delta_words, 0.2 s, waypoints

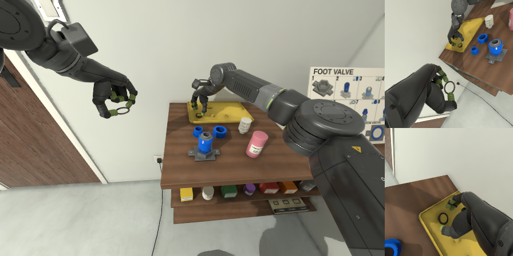R 45 316 552, 0 100 0, -53 0 85, 48, tips 15 15 124, 24 78 126, 6 78 125, -10 40 66, -21 39 60. L -182 185 300, 0 100 -1, -38 -1 -92, 18, tips 17 -24 106, 17 -69 108, 6 -44 67, -10 -42 59, -22 -40 54. Base. Head -8 22. Camera 1199, 2 61 79, 100 -4 0

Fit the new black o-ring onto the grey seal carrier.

R right 1 down 5 away 1 tipaway 0 close 8t501507499i500496499m500497499r500500498l500501498 L right 0 close 4t500498499i501504498m500500500r500500500l500500500 B500500500
